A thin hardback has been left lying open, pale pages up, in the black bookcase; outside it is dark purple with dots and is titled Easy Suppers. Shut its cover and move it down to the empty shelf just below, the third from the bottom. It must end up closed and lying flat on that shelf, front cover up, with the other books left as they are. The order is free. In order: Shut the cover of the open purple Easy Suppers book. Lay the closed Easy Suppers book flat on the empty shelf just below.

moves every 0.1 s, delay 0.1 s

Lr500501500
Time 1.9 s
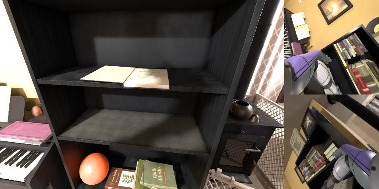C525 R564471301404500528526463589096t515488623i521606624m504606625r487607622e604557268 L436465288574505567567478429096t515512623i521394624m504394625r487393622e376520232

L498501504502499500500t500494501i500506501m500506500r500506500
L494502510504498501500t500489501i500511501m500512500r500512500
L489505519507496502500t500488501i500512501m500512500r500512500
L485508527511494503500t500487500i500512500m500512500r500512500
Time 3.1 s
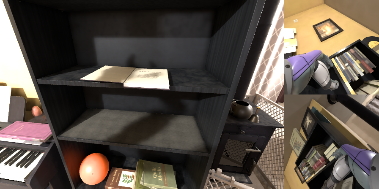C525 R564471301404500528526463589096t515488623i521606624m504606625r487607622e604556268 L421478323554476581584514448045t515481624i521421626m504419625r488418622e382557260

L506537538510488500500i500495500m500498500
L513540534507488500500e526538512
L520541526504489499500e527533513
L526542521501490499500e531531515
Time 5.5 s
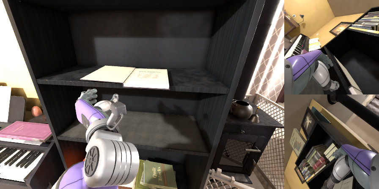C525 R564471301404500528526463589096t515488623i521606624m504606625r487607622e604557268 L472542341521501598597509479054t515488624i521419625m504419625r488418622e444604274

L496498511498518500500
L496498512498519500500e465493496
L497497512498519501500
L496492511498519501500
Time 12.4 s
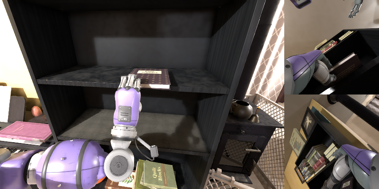C525 R564471301404500528526463589096t515488623i521606624m504606625r487607622e604557268 L497535345515478597503598521011t515467624i518441626m505441625r488440622e416568294

L498492486506500499500
L499495493504500499500i502526488
hold
hold
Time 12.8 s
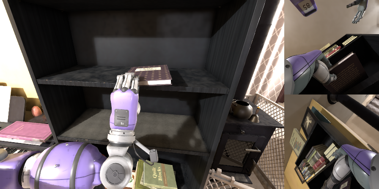C525 R564471301404500528526463589096t515488623i521606624m504606625r487607622e604557268 L496532339514471595504596528011t516466624i518440626m505441625r488441622e415568294

Lt502465482i499525488
L500499498502500499500
L498501491503500499500
L497503482504500499500i497523489m499512494
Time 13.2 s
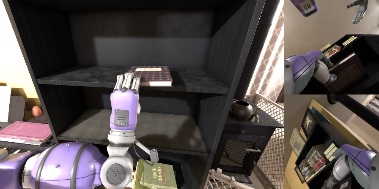C525 R564471301404500528526463589096t515488623i521606624m504606625r487607622e604557268 L496532339514471594505596529011t516467624i522441626m505441625r488440622e415568294

L495505470506500499500
L494508459507500499500e494509492
L493510452508500499500e494510491
L492510449508501498500e494513489
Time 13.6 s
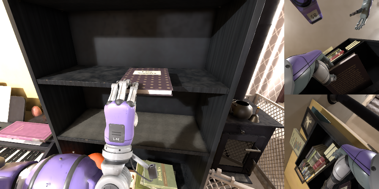C525 R564471301404500528526463589096t515488623i521606624m504606625r487607622e604557268 L495534327514465593506594535011t516467624i523441626m503441625r488440622e413571291

L491513450508501498500e495516487
L490518453508500499500e495517486
L488529464e492516483
L486540478e490514481
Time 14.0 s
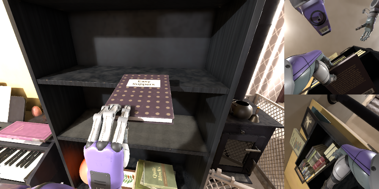C525 R564471301404500528526463589096t515488623i521606624m504606625r487607622e604557268 L491540306514456589507590543011t516467624i523441626m503441625r488440622e411577286

L485548492499500500500e490512481
L485551501498500500500e490515478
L485552506497500500500e491518474
L486549509497500500500e493519472
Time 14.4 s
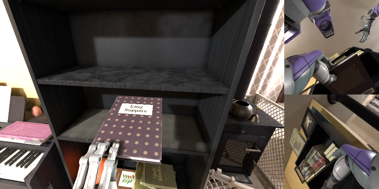C525 R564471301404500528526463589096t515488623i521606624m504606625r487607622e604557268 L484559301515457589507590543011t516467624i523441626m503441625r488439622e406583277

L487548514497500500500e497519472
L488547521497499500500t504464483r500508496e501517479
L491541528497499500500e506514488
L493536534497500500500e510512495
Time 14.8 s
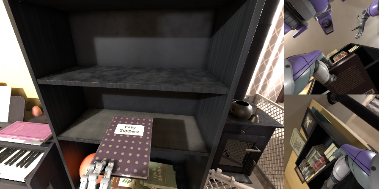C525 R564471301404500528526463589096t515488623i521606624m504606625r487607622e604557268 L479579307515461591506592538011t516467624i523441626m503441625r487440622e405591266

L495530540498500500500
L497525544498500500500
L499519546
L501516547499499499500
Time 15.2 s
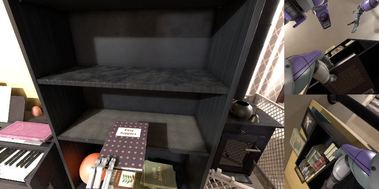C525 R564471301404500528526463589096t515488623i521606624m504606625r487607622e604557268 L477593323516465592505594535011t516467624i523441626m503441625r487440622e410595267

L501515546499499499500
L501515547498500500500
L501515543497500500500
L501515536495500500500
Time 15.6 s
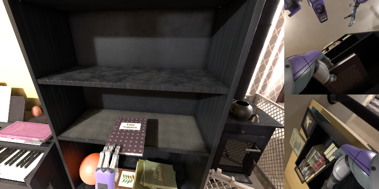C525 R564471301404500528526463589096t515488623i521606624m504606625r487607622e604557268 L477600342515467593506594533011t516467624i523441626m503441625r487440622e420597273

L501515524493499501500
L501513512493499501500
L501507503495500500500
hold
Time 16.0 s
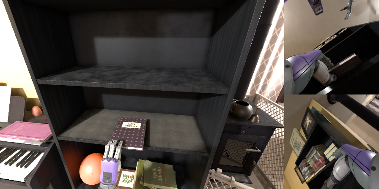C525 R564471301404500528526463589096t515488623i521606624m504606625r487607622e604557268 L477607353515476596504597524011t515468624i523442626m503441625r487440621e426598276

L500500500m501511495r501506498
L500500500500500500500
L500500500499500501500t503472489i497517493m501508497r501504498
L500499499498500501500t501490497i499506498m500503499r500501499
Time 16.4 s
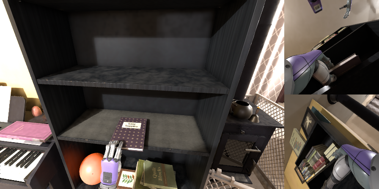C525 R564471301404500528526463589096t515488623i521606624m504606625r487607622e604557268 L477608354516478596504598522011t515468624i523442626m503441625r487440621e426598275

L500499499498500500500t500501500i501500500m500499500r500499500
L500499499497500500500t500501500i502499500m500498500r500498500
L500499499497500500500t500500499i501498500m500497500r500497500
L500499499497500500500t500500499i500497500m500497500
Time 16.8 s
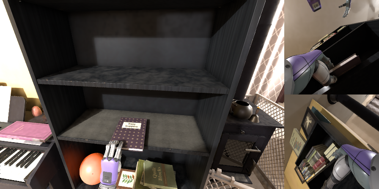C525 R564471301404500528526463589096t515488623i521606624m504606625r487607622e604557268 L477608353516482597503598518015t515471624i523441626m504440625r487440621e424598275

L500500498497500501500t500503500i500493500m500495500r500495500
L500500493t500509500i499488500m500490500r500490501
L500500486499500500500t500510500i499489500m500490500r500490501e491498497
L500501479t500505500
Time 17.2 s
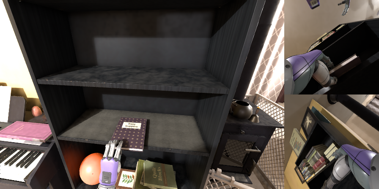C525 R564471301404500528526463589096t515488623i521606624m504606625r487607622e604557268 L477608352516486598502599514026t515475624i523434626m504434625r487433621e421597274

L501502477
L506508482498500501500
L511514490496500501500t500499500
L513515496496500501500
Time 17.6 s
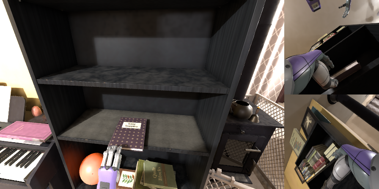C525 R564471301404500528526463589096t515488623i521606624m504606625r487607622e604557268 L478609344515487598502599513038t515481624i522427626m504427625r487427622e418597271

L510513499497500501500
L505506500
L501502500
hold
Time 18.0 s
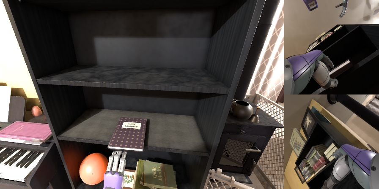C525 R564471301404500528526463589096t515488623i521606624m504606625r487607622e604557268 L482614343515492598501600508038t515480624i522427626m504427625r487427622e421600270

hold
L502500507
L504500514
L505500519
L504501518
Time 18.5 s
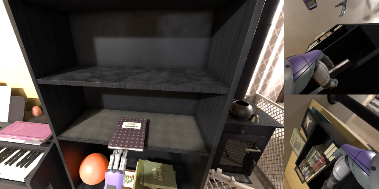C525 R564471301404500528526463589096t515488623i521606624m504606625r487607622e604557268 L483614346516491598501600509038t515480624i522427626m504427625r487427622e423600271

L504500518500500499500
L504500516i499500500m501499501
L503500510
hold
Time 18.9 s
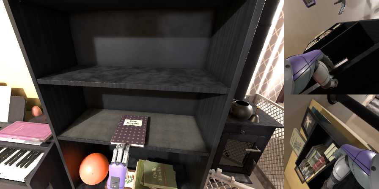C525 R564471301404500528526463589096t515488623i521606624m504606625r487607622e604557268 L485615353516491598502600509038t515480624i521427626m504427625r487427622e428600274

L500500500
hold
L500500499t500503501i500497500m500497500r500497500
L499499491t500508501i500492500m500490500r500491500
L497498482t500510500i500490500m500489500r500489500
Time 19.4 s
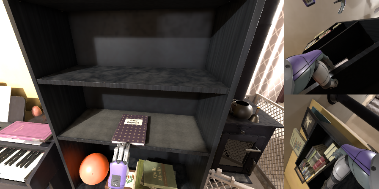C525 R564471301404500528526463589096t515488623i521606624m504606625r487607622e604556268 L485614353516491598502600509039t515481624i521426626m504426626r487426622e429600275

L495496470m500493500
L494494461
L493494459e476496485
L493494461
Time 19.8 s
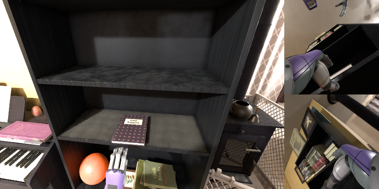C525 R564471301404500528526463589096t515488623i521606624m504606625r487607622e604557268 L483613342515492598502600508059t515490624i521417626m504416626r487415622e421600269

L495495469
L497497479
L499498489
hold
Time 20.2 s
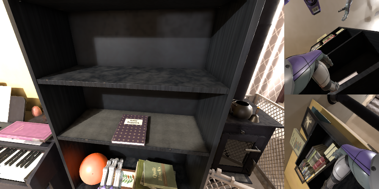C525 R564471301404500528526463589096t515488623i521606624m504606625r487607622e604557268 L481611329515492598501600508059t515490624i521416626m504415626r487415622e414599265

L500500500
hold
hold
hold
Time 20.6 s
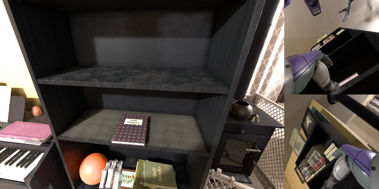C525 R564471301404500528526463589096t515488623i521606624m504606625r487607622e604557268 L481611328516491598502600509059t515490624i521416626m504415626r487415622e414599264

hold
hold
hold
hold
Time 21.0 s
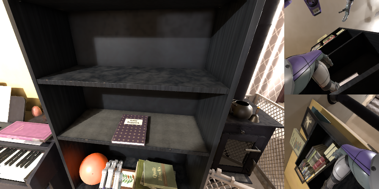C525 R564471301404500528526463589096t515488623i521606624m504606625r487607622e604557268 L481611328516491598502600509059t515490624i521416626m504415626r487415622e414599264

done
